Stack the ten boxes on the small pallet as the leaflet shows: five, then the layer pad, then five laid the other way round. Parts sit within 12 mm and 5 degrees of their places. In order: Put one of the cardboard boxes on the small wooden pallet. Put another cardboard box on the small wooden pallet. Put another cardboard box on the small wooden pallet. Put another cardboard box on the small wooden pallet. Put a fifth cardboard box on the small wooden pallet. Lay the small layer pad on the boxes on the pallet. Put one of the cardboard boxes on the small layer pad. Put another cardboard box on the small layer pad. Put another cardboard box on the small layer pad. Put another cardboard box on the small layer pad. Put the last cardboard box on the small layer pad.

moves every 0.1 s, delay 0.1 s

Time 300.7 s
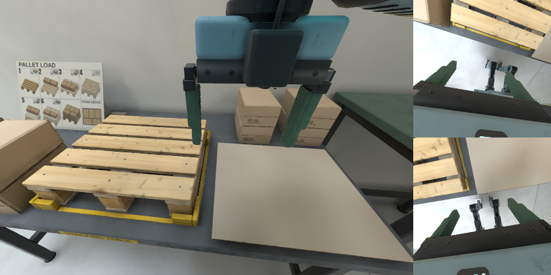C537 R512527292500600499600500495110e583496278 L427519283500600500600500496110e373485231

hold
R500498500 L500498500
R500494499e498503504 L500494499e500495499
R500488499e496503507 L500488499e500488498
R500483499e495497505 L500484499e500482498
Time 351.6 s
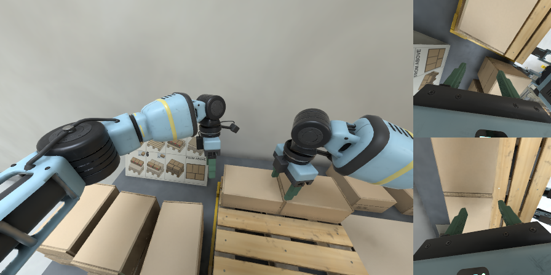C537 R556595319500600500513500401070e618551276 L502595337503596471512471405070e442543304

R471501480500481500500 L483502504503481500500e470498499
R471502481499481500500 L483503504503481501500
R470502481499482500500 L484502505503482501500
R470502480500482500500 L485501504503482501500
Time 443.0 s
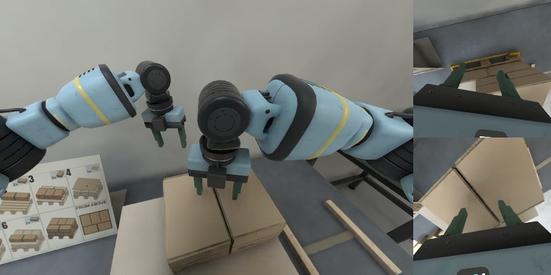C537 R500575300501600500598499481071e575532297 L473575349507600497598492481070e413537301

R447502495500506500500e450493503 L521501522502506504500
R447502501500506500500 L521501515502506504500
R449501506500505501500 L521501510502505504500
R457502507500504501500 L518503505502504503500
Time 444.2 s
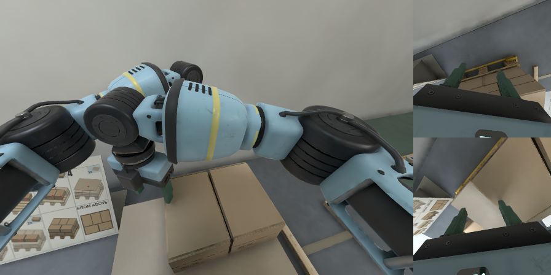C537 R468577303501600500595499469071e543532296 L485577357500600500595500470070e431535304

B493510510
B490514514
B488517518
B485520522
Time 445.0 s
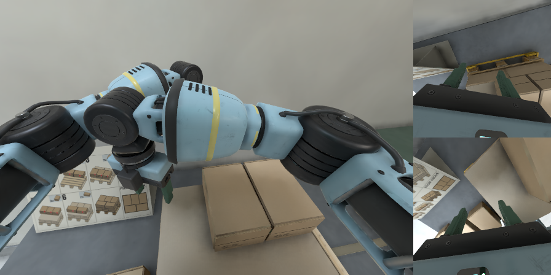C537 R468577303501600500595499469071e543532296 L485577357500600500595500470070e431535304

B476533536
B474535538
B473536539
B473536540
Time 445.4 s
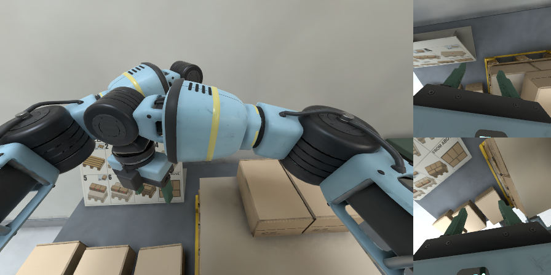C537 R468577303501600500595499469071e547532296 L485577357500600500595500470070e435535306

B473536540
B472536540
B472536540
B474536539
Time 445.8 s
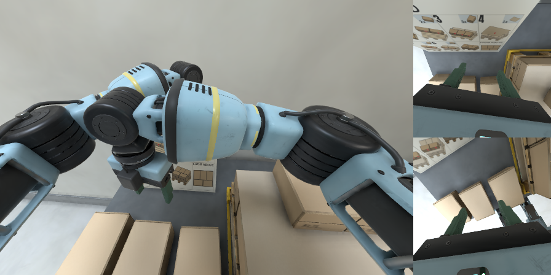C537 R468577303501600500595499469071e547532297 L485577357500600500595500470070e435535306

B475535537
B476532535
B477530533
B479528531
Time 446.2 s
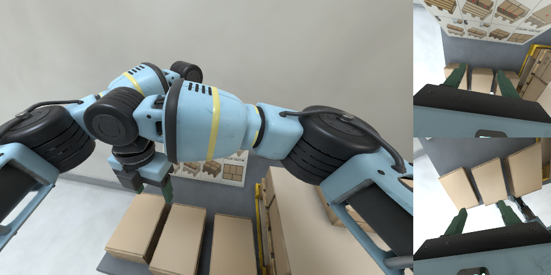C537 R468577303501600500595499469071e543532296 L485577357500600500595500470070e431535304

B481526528
B484522524
B487519520
B489516517
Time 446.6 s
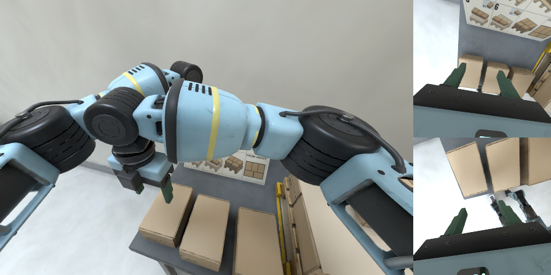C537 R468577303501600500595499469071e543532296 L485577357500600500595500470070e431535304

B491512513
B494508509
B497504505
hold
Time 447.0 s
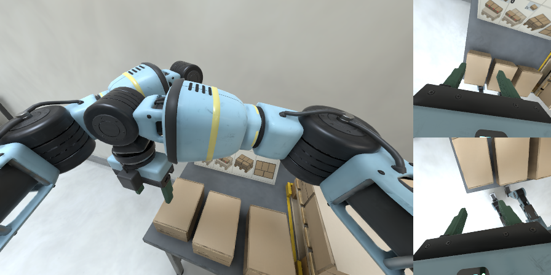C537 R468577303501600500595499469071e544532297 L485577357500600500595500470070e432535305

hold
hold
hold
hold
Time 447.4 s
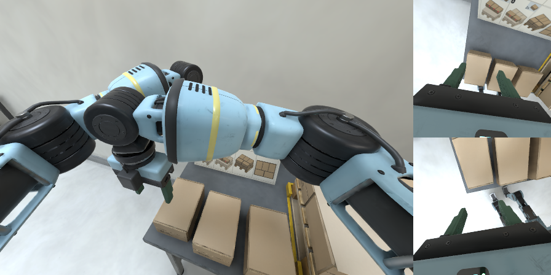C537 R468577303501600500595499469071e543532296 L485577357500600500595500470070e431535304

R500512499 L500512499
R500526499 L499526499
R499538499 L498539499
R499545498 L498546499
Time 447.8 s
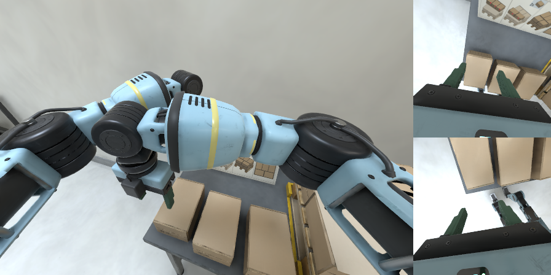C537 R468585303501600500595499469071e543535297 L485584357500600500595500470070e430538304

R500549497500499500500 L498550498
R500550498e501524500 L499550498500499500500e496523497
R499550498e499523498 L499550498e498522498
R499548498e498524497 L498548497e499523497
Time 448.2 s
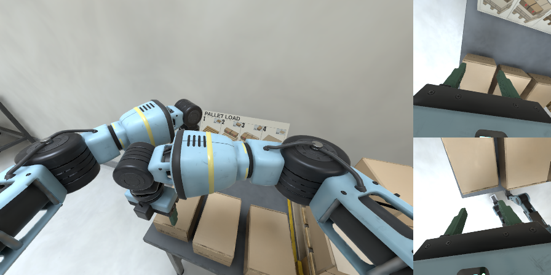C537 R467609301501600500595499470071e543549296 L484609356500600500596500471070e428552303

R500540498 L498540498
R500530498500499501500 L499530499
R500517498 L500517499
hold
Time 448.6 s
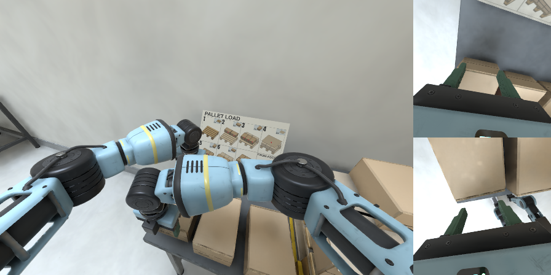C537 R467623301500600500596500471071e543557295 L484623355500600500596500471070e429559302

hold
hold
hold
R500507501 L500508500
R500516501 L500516500
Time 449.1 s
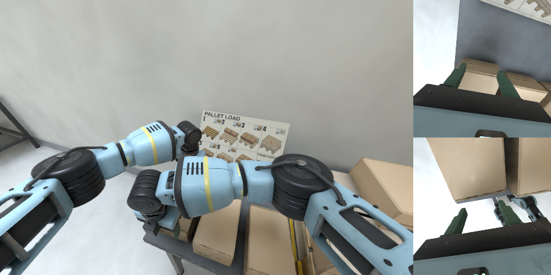C537 R467624301500600500596500471071e543557295 L483623356500600500596500471070e429559302

R500523500 L499523500
R500526500 L499526501
R500526501 L500527499
R500523502e496509497 L500522498
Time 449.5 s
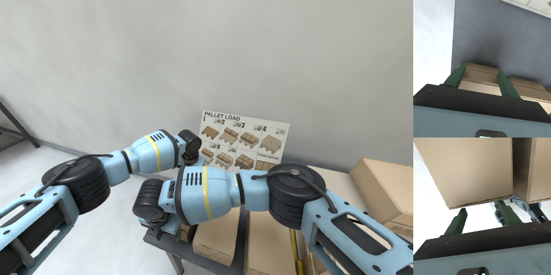C537 R467634301500600500596500471071e542562294 L483634355500600500596500471070e430564301

R501514504 L498514495
R502505508 L497506492
R503501509 L498501491e489498499
R503500510 L498501489e490498499
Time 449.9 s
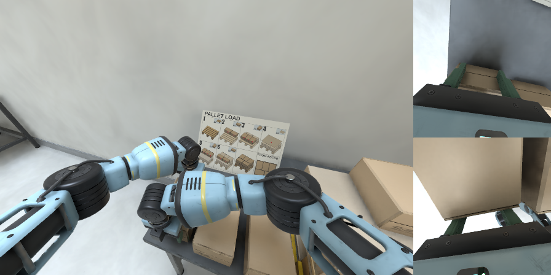C537 R467639302500600499596500471071e541565293 L483638354500600501596500471070e430567300

hold
R504500511 L499501491
hold
hold
R505490512 L499490492499500500500
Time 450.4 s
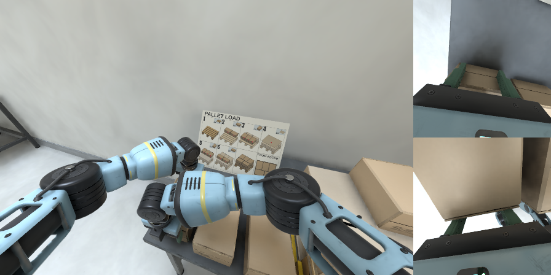C537 R467639302500600499596500471071e541565293 L482639353500600501596500472070e428567300

R506478513502498499500 L499478492499499500500
R509461516502496499500 L497463496499497500500
R512451517501494500500 L496454498499494500500
R514447519501491500500e516468509 L496450500499492500500e491474504
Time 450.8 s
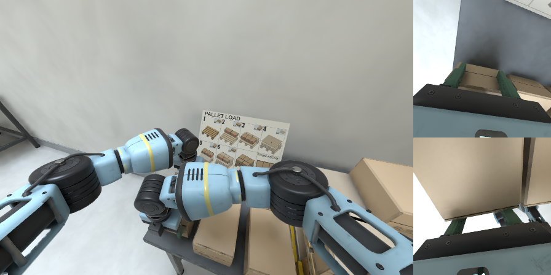C537 R468628303501600499597499475071e543560294 L481627354500600501597500476070e426563301

R515447520501489500500e516467508 L495451501498490500500e494473504
R517448523501487500500e518469506 L493452504498488500500e496475503
R520450525501484500500 L493454505499485500500e498477503
R522450528501483500500 L493453506499483499500
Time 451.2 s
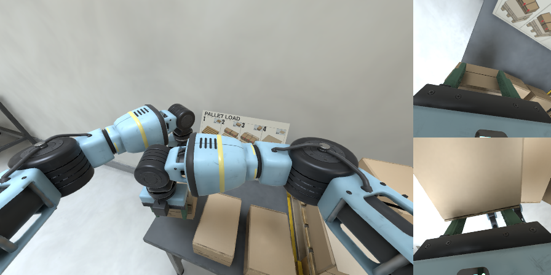C537 R475605307501600499600499495071e551545298 L477603360500600501600500496070e424549303

R521452528501483500500 L494455505499483499500
R518458526502485501500 L496462502499486499500
R513468523501489501500 L500471498499490499500
R507480518501494501500 L504483495499495499500
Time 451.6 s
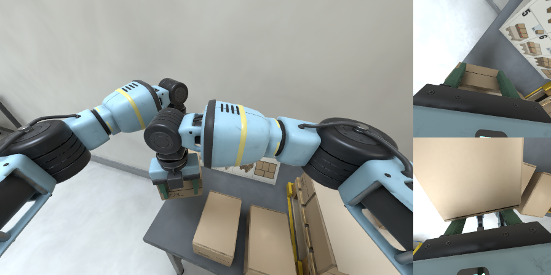C537 R482588313502600499598499518072e557537298 L472587365499600501598500519070e426541304

hold
R500495511
hold
B500499499
B501496493
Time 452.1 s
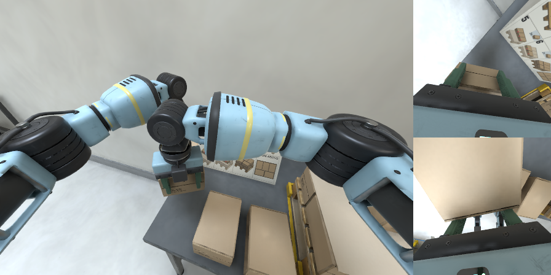C537 R483587314502600499598499519072e557536298 L472586365499600501598500520070e427540304

B503491481
L509498491 B504485467
B505479455
B507473445
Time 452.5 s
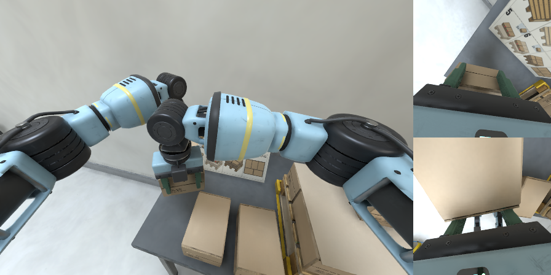C537 R483587314502600499598498519072e558536298 L472586365500600501598500520070e427540304

B508469437
B507467432
B507466429
B508466428
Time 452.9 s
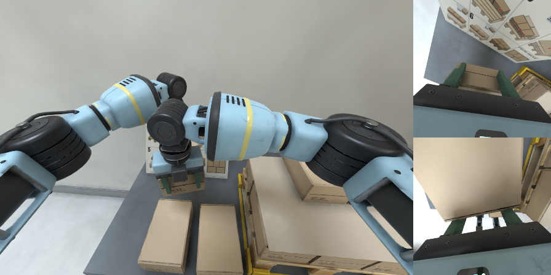C537 R483587314502600499598499520072e558536298 L472586365499600500598500521070e427540303

B508467430
B507469435
B506473443
B505477452
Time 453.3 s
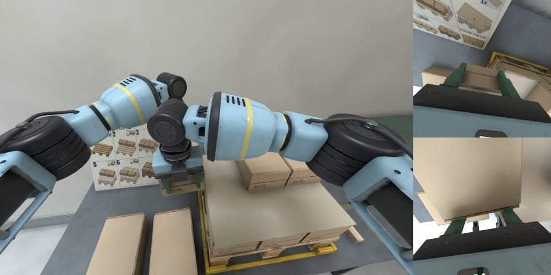C537 R483587314501600499598499520072e553536299 L472586365499600500598501521070e423540301

B504482463
B503489475
B502495489
hold
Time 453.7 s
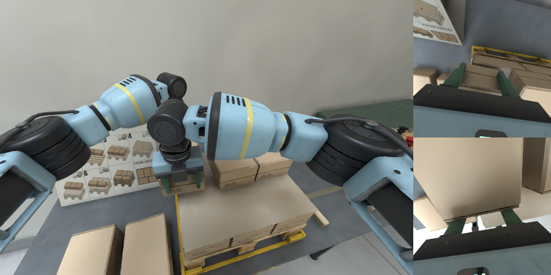C537 R483587314501600499598499520072e556536298 L472586365499600501598501521070e425540303

hold
hold
hold
R508498513501499501500 L514500492499499499500
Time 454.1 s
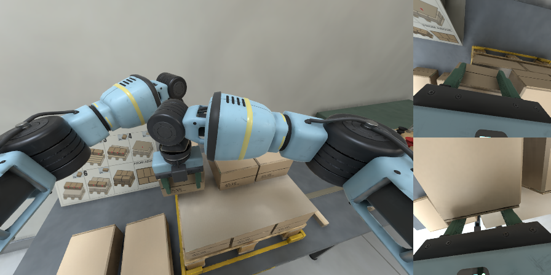C537 R483587314502600499598499519072e557536298 L472586365499600501598500521070e427540304

R515500514501497501500 L518502493499498499500
R518503515501497501500 L521505494499498499500
R516505515 L521507494
R511506513 L518509493
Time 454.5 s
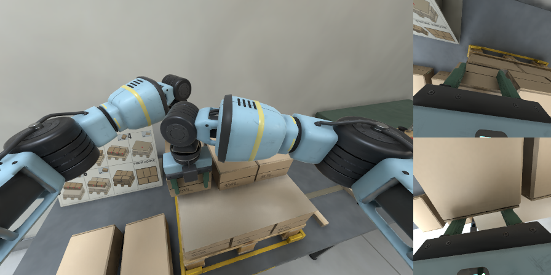C537 R489589316502600499597499523072e562538298 L476588367499600500597500524070e431541304

R506505512501500501500 L514508492500501499500
R502503511 L511506491
R500501511 L510503491
L510501490
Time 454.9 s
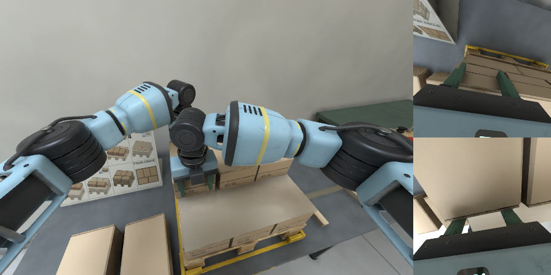C537 R492593316501600499597499524072e566540298 L478592367499600501597501525070e434543304

R500499510
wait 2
R501499506 L508499494
R502498503 L507499497
R503494498 L505495502
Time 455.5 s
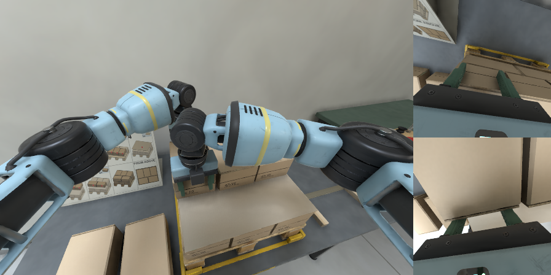C537 R492593316501600500597499524072e567540299 L479592367499600500597501525070e436543304

R503487494 L503488506500501499500
R501473493e502483499 L500473506
R498465494e497479499 L497464503
R489467491e489481499 L489468495
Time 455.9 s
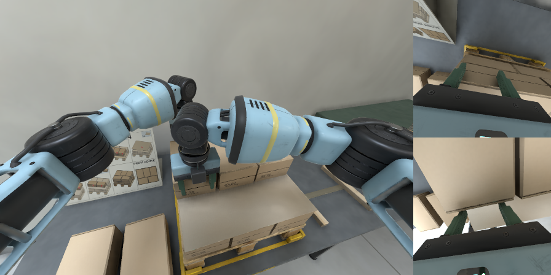C537 R493587314501600500597499523071e567537298 L479587369500600500597500524070e439540304

R479478486e481486499 L480478487
R467489480500501500500 L469488481
R460497476 L462497476500501500500
R458501474500501500500 L460502474e444506489
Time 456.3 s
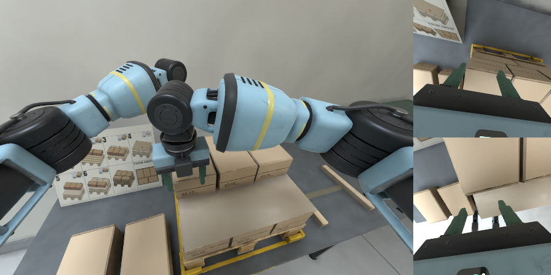C537 R484577309500600500597499523071e559531298 L471576364500600501597500524070e426536304

R459501474 L462501474499501499500e449503486
R466501478500501500500 L468501478
R475500484 L475500484499501500500
R487500492 L487501491
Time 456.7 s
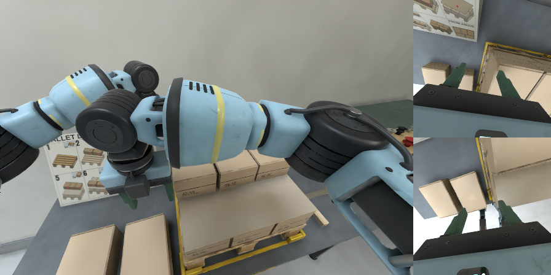C537 R467577298501600500598499521071e543530296 L455576354500600501598499522070e404538298

hold
hold
hold
B499500501
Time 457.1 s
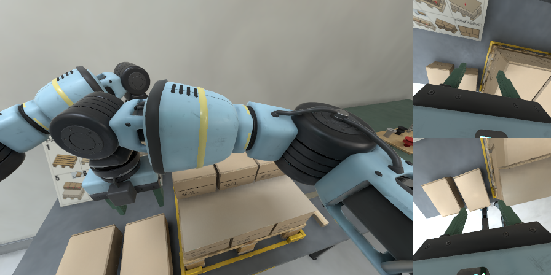C537 R463577296501600500598499521071e539530295 L451576351500600500598500521070e400538296

B491498504
B477494511
B462490517
B452488521
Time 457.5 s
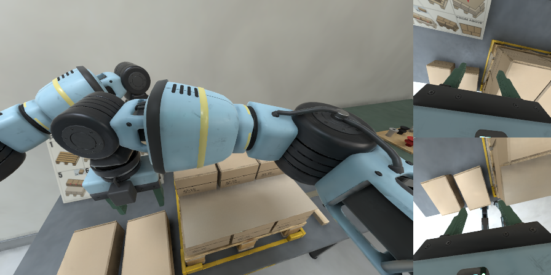C537 R464577295501600499598499521071e539530291 L451577351500600499598500521070e400538292

B450487522
B455488521
B465491516
R500501503 B480495509
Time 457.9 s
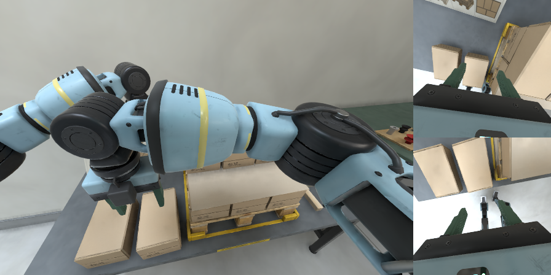C537 R463576296501600500598499521071e539530296 L451576351500600500598500521070e400538297

hold
hold
hold
hold
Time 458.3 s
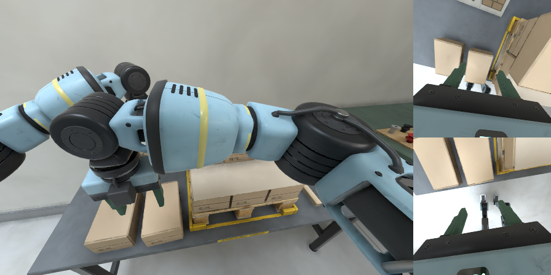C537 R463577295501600500598499521071e539530295 L451576351500600500598500521070e400538296

hold
L500499499
hold
hold
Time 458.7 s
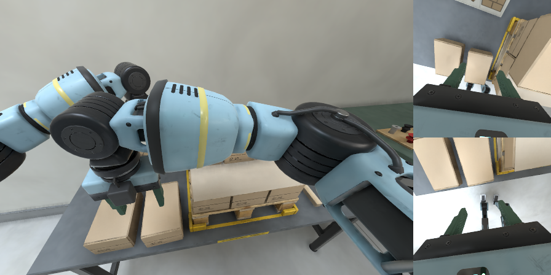C537 R463577296501600500598499521071e539530295 L451576351500600500598500521070e400538297

hold
hold
R500512500 L500512500
R500526500 L500526500
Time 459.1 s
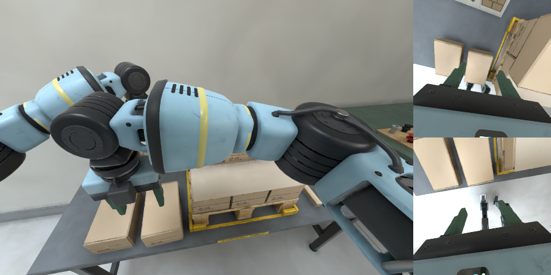C537 R463577296501600500598499521071e539530295 L451576351500600500598500521070e400538296

R500538500 L500539500
R501546500 L500546500
R501549500 L501550500
R501549500e501523500 L501550500e500520498
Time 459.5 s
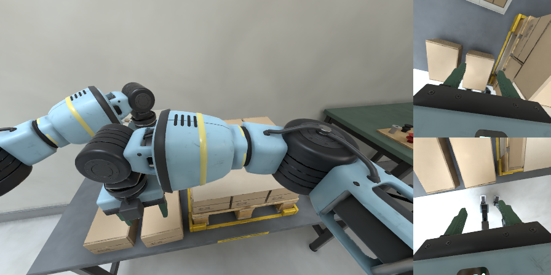C537 R464595295501600500598499521071e540542296 L452595351500600500598500522070e399549296

R501550500e501523499 L501550500
R501548500e500524498 L500548500
R501541499 L501541499500501500500
R500529500 L501530500
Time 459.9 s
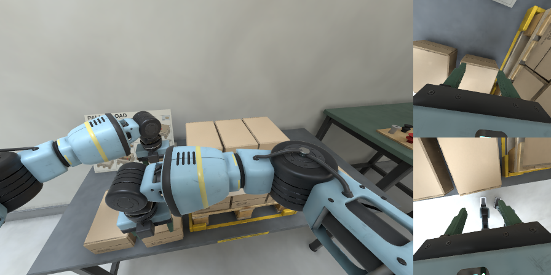C537 R464617295501600500598499521071e540552295 L452617351500600500598500522070e400558295

R500516500 L501517499
hold
hold
hold
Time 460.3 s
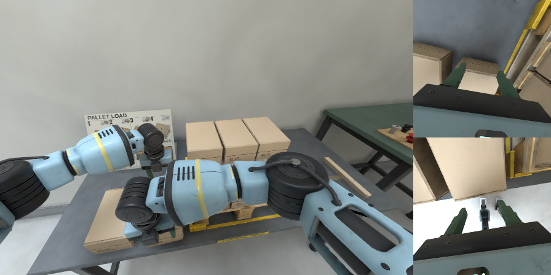C537 R464623295501600500598499521071e539555295 L452623351500600500598500521070e401560295

R500500500
hold
R500504501 L499504500
R500511502 L499511501
R500519501 L499519501
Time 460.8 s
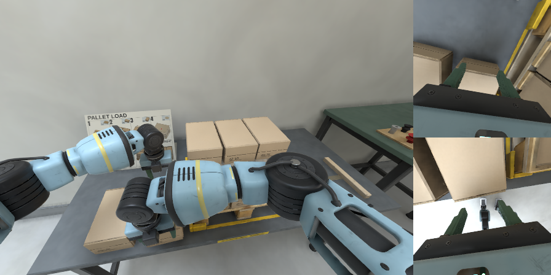C537 R464624296501600500598499521071e539555295 L452624351500600500598500521070e401560295

R500525500500500501500 L500524500
R500527501 L500526499
R500525501e497511497 L500525499
R499519502 L501519497
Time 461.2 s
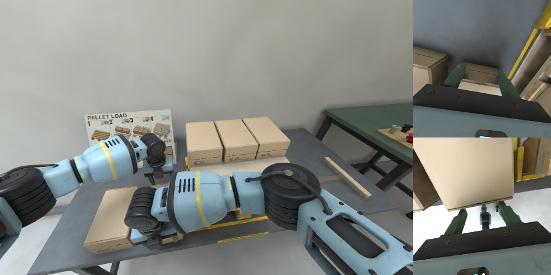C537 R464636296500600500598500521071e538562293 L452636351500600500598500521070e403566294

R498509506 L501510493
R498502509 L502503491
R498500508 L503502490
R498500510 L504502489e496498499
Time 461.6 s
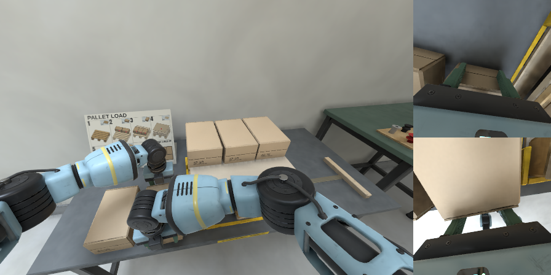C537 R464638297500600499598500521071e537563292 L452638350500600501598500522070e402568293

hold
hold
hold
R499490510 L505491490
